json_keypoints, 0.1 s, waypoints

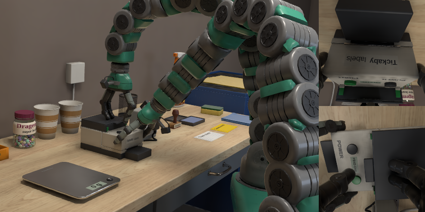R 533 -308 122, 0 0 -100, 89 -46 0, 46, tips 0 -32 146, 12 30 146, -12 31 146. L 483 -283 67, 57 -30 -77, 47 88 0, 115, tips 0 66 146, 12 -66 147, -12 -66 147. Camera 297 1144 488, 7 -97 -21, -99 -8 7
{"right": {"points": [532.6, -308.6, 241.6, 503.9, -293.2, 121.5, 561.9, -323.6, 121.6], "thumb": [0.0, -32.0, 145.5], "index": [11.5, 30.5, 146.4], "middle": [-11.5, 30.8, 146.4]}, "left": {"points": [415.3, -247.4, 159.6, 514.8, -223.5, 67.3, 451.7, -343.4, 67.6], "thumb": [0.0, 66.2, 146.2], "index": [11.5, -66.3, 147.0], "middle": [-11.5, -66.4, 147.0]}}

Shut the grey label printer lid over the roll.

{"right": {"points": [533.9, -310.2, 268.4, 500.8, -292.8, 148.4, 567.1, -327.5, 148.4], "thumb": [0.0, -37.5, 145.5], "index": [11.5, 35.8, 146.7], "middle": [-11.5, 36.4, 146.7]}, "left": {"points": [414.9, -248.0, 158.9, 511.2, -230.3, 66.9, 455.6, -337.5, 67.3], "thumb": [0.0, 49.8, 149.3], "index": [11.5, -52.1, 149.5], "middle": [-11.5, -50.4, 150.0]}}
